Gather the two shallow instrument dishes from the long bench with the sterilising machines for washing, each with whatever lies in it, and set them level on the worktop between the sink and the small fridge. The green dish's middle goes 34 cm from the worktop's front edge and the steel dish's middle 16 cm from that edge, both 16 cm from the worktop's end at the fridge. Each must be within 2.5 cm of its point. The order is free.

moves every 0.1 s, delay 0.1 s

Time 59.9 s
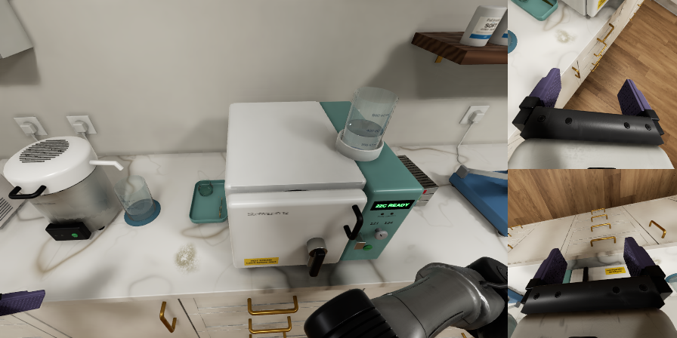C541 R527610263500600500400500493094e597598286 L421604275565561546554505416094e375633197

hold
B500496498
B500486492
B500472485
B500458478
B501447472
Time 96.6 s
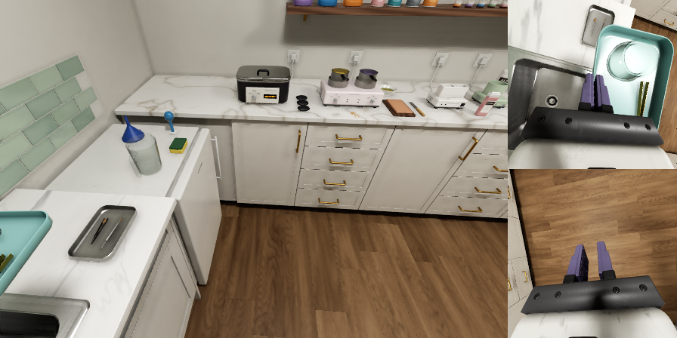C541 R700631291559580498497500400019e657573218 L383580290497578563600501505003e354582192

B500502442
B500502447
B500501451
B500501456
B500501462
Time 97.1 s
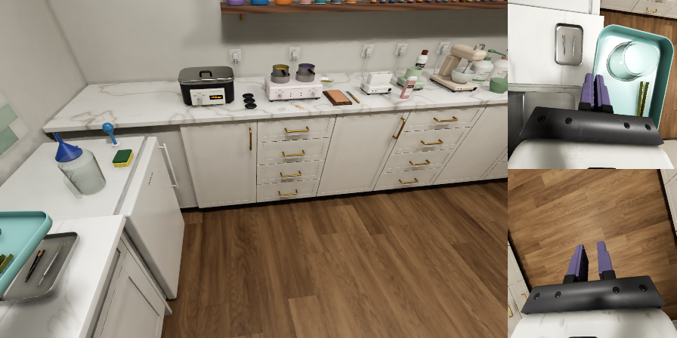C541 R700631291559581498497500400019e657573217 L383579290496578563600501505003e354582193

B500501468
L499499500500500500500 B500501472
B500500478
B500500483
L500500500500500499500 B500500489
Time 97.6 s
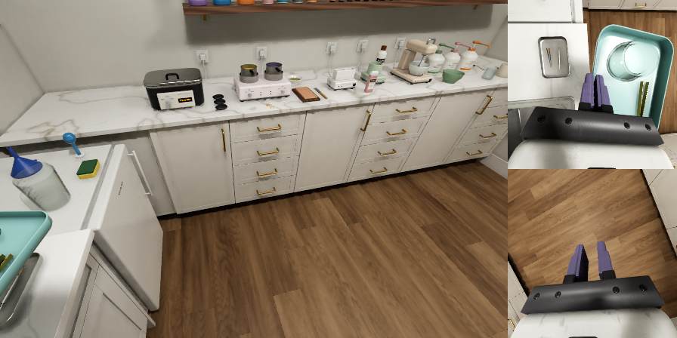C541 R700631291559581498497500400019e657573215 L383579290496578563600501505003e354582195

hold
hold
hold
hold
hold
L490505501500498500500
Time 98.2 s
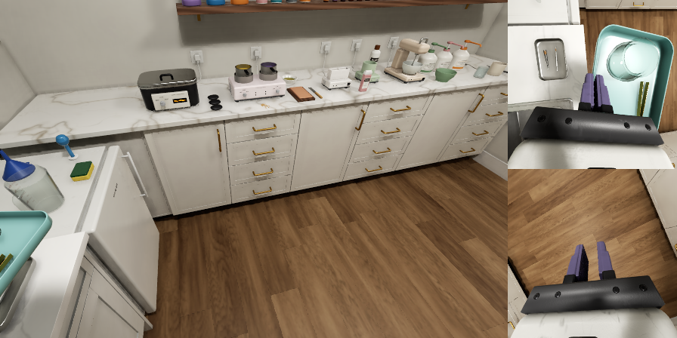C541 R700631291559580498497500400019e658573214 L383580290497578563600501505003e354582195

L478511503500496500500
L466519505500494499500
L457523506500492499500
L451526505500491500500
L450526504501491500500
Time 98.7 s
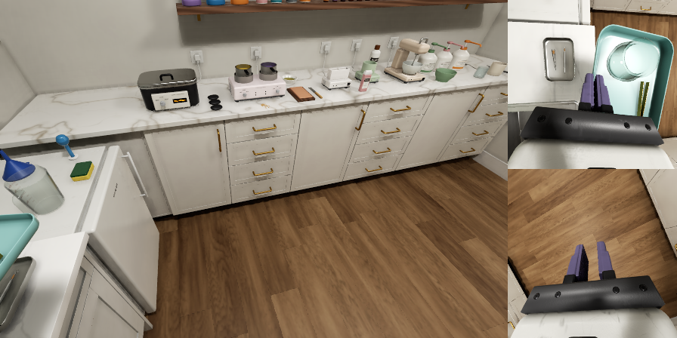C541 R700631291559580498497500400019e658573214 L371587291493578562599500512003e356593195

L450526503501491500500
L450526503500491500500
L449526502500491500500
L449525501500491500500
L449525499500491500500
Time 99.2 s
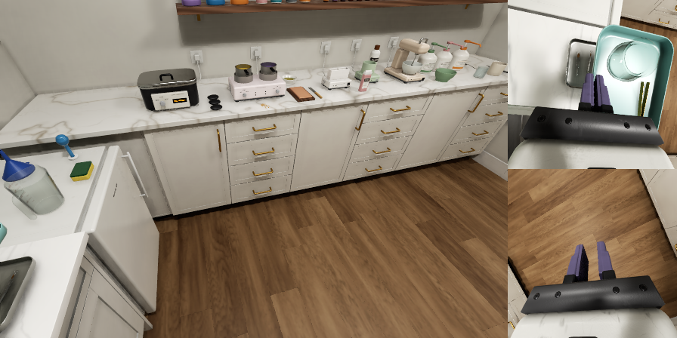C541 R700631291559580498497500400019e658573214 L345601293483578560596500528003e359603193

L449525498500491501500
L449525496501491501500
L449524494501492500500
L449524492501492500500
L449523492500492500500
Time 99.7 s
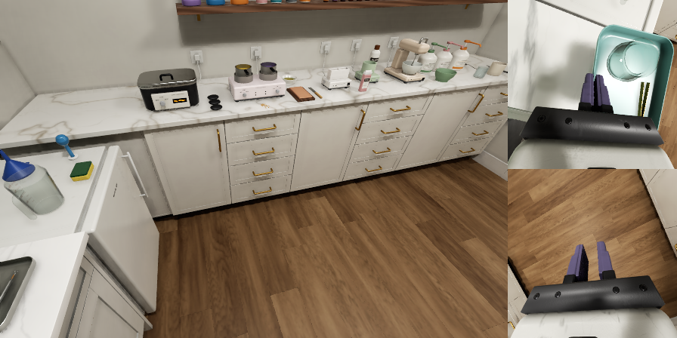C541 R700631291559580498497500400019e658573214 L318614291474578557591500542003e359606193

L449523491500492500500
L450524491501492500500
L452528491501492501500
L456532492500493501500
L467538494500494500500
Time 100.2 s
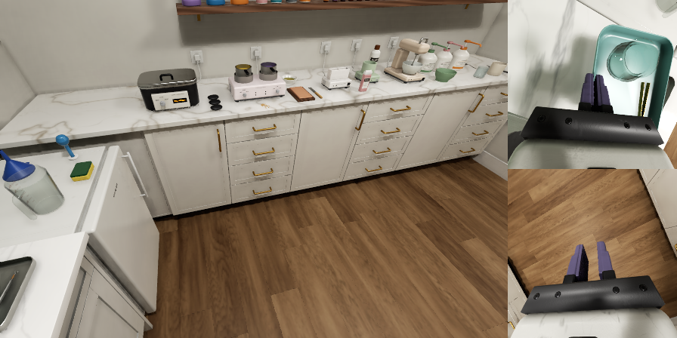C541 R700631291559580498497500400019e658573214 L293628286467578553584499554003e359604199

L480543496501496500500
L491542498
L497535500
L499523501
L499514501
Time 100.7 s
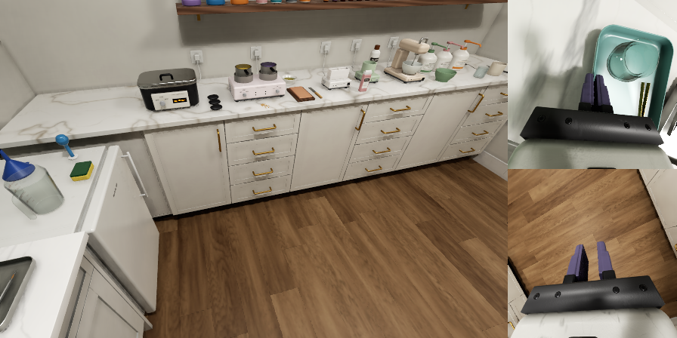C541 R700631291559580498497500400019e657573214 L283648284464578551581499559003e362609207

L499506500
L500502500
hold
hold
L500501500500500501516
hold
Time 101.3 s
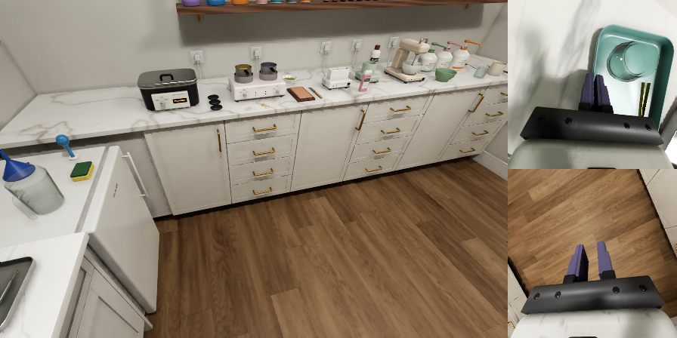C541 R700631291559580498497500400019e658573214 L283652284464578551581499559003e363611208

hold
hold
hold
hold
L500498500
L501492500e500500498
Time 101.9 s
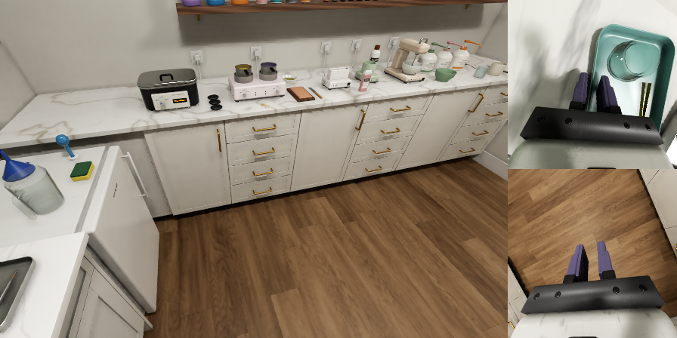C541 R700631291559580498497500400019e658573214 L283652284463578551581500559019e363611208

L501483499e498497494
L502473496e494492488
L503464494e492487482
L506458490e491485477
L509456488e492485475
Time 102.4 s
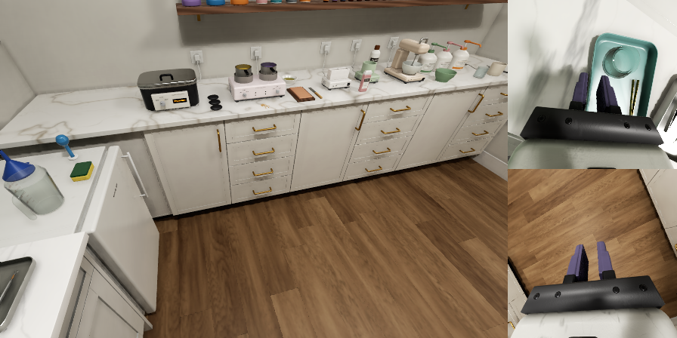C541 R700631291559580498497500400019e658573214 L284642282463578551581500559019e361608203

L510457486
L510460486
L509469488
L507478491
L503490495
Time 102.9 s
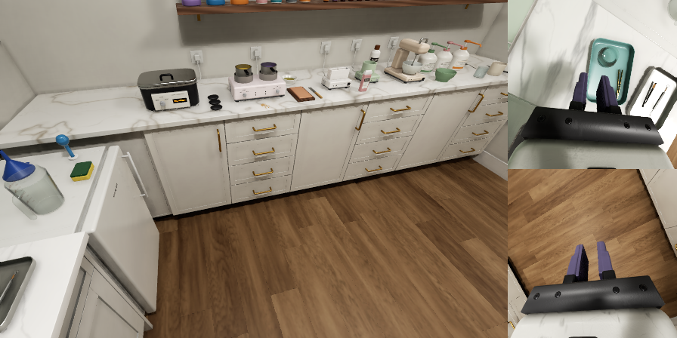C541 R700631291559581498497500400019e658573214 L289621276463578551581500559019e358602192

hold
hold
L500500500
hold
hold
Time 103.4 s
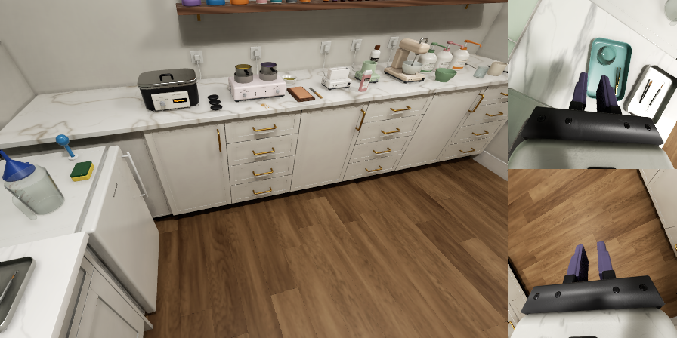C541 R700631291559580498497500400019e658573214 L290619275463578551581500559019e358601190

hold
hold
hold
hold
hold
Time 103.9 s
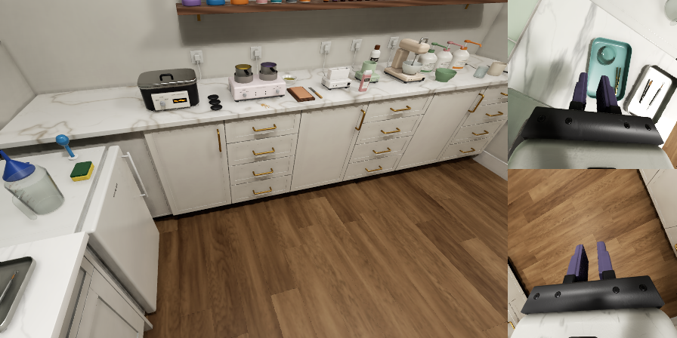C541 R700631291559580498497500400019e658573214 L290619275463578551581500559019e358601190

done
